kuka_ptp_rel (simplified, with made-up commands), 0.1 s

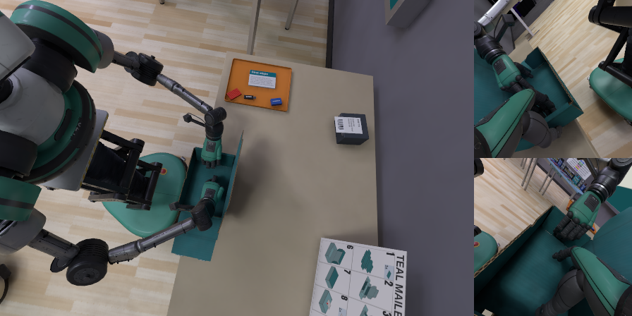R joints 33 25 -44 82 70 -67 -60, 450 -44 795, 2 3 -100, 4 100 3, 96, tips 15 -11 122, 23 104 125, 6 107 125, -10 41 66, -21 39 59. L joints 24 27 -32 93 61 -82 -62, 418 107 812, 1 11 -99, 4 99 11, 22, tips 16 -28 123, 21 -65 123, 4 -66 124, -12 -69 121, -28 -67 109. Torso joints 318. Base. Camera 538 -208 1756, -1 33 -94, 98 17 5

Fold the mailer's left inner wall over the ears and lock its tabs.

R: GRIP(87.2)
L: GRIP(9.5)
L: SET_thumb({thumb_x -0.8, thumb_y 3.5, thumb_z 1.2})
L: SET_index({index_x -0.7, index_y -2.0, index_z 0.6})
L: SET_ring({ring_x 0.0, ring_y -1.0, ring_z 0.0})
